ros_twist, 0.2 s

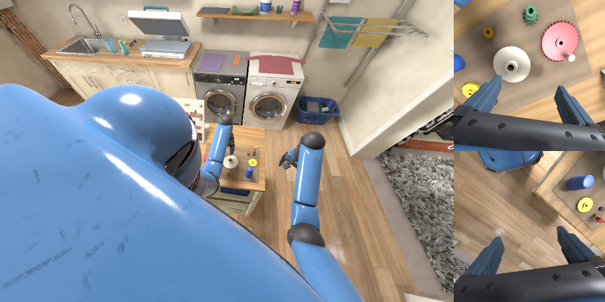R 525 92 238, 0 0 -100, 0 100 0, 94. L 442 460 121, 0 0 -100, 0 100 0, 94. Base. Camera 80 53 886, 38 42 -83, 74 -67 0

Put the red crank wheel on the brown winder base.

right_twist: {linear: {x: 0.000, y: 0.000, z: 0.000}, angular: {x: 0.00, y: 0.00, z: 0.00}}
right_gripper: {position: 0.094}
left_twist: {linear: {x: -0.018, y: 0.014, z: -0.009}, angular: {x: 0.00, y: 0.01, z: 0.09}}
left_gripper: {position: 0.054}
cmd_vel: {linear: {x: 0.000, y: 0.000}, angular: {z: 0.00}}
